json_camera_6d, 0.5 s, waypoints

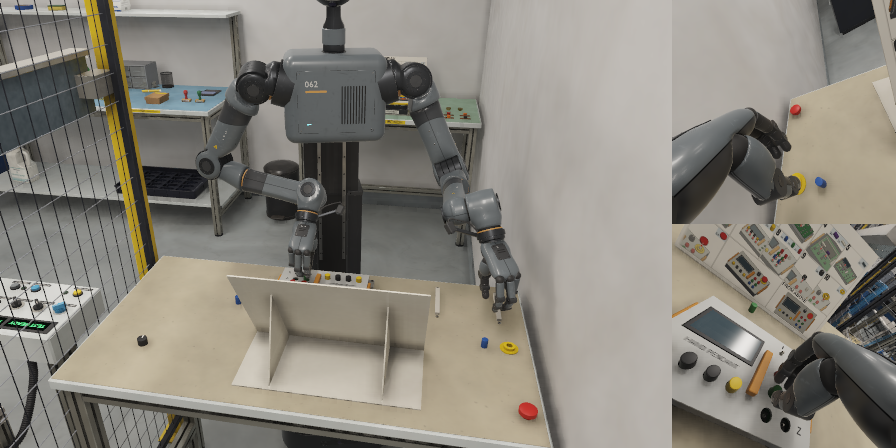R -82 131 1501, 0 89 46, -27 44 -86, 9, tips 17 34 123, 25 59 125, 6 59 124, -13 40 67. L 365 176 1245, 0 89 45, -34 -43 84, 35, tips 17 -21 123, 26 -72 125, 6 -72 125, -13 -40 66. Camera 863, 0 -89 -45
{"right": {"position": [-0.082, 0.131, 1.501], "rotation": [0.964, 0.123, -0.237, -0.267, 0.440, -0.857], "gripper": 0.009, "thumb": [0.017, 0.034, 0.123], "index": [0.025, 0.059, 0.125], "middle": [0.006, 0.059, 0.124], "ring": [-0.013, 0.040, 0.067]}, "left": {"position": [0.365, 0.176, 1.245], "rotation": [-0.942, 0.153, -0.300, -0.336, -0.428, 0.839], "gripper": 0.035, "thumb": [0.017, -0.021, 0.123], "index": [0.026, -0.072, 0.125], "middle": [0.006, -0.072, 0.125], "ring": [-0.013, -0.040, 0.066]}}

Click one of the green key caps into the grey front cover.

{"right": {"position": [-0.082, 0.131, 1.501], "rotation": [0.964, 0.123, -0.237, -0.267, 0.440, -0.857], "gripper": 0.000, "thumb": [0.017, 0.040, 0.124], "index": [0.023, 0.051, 0.125], "middle": [0.006, 0.051, 0.125], "ring": [-0.013, 0.041, 0.066]}, "left": {"position": [0.365, 0.177, 1.246], "rotation": [-0.942, 0.153, -0.300, -0.336, -0.428, 0.839], "gripper": 0.035, "thumb": [0.017, -0.021, 0.123], "index": [0.026, -0.072, 0.124], "middle": [0.006, -0.072, 0.125], "ring": [-0.013, -0.040, 0.066]}}
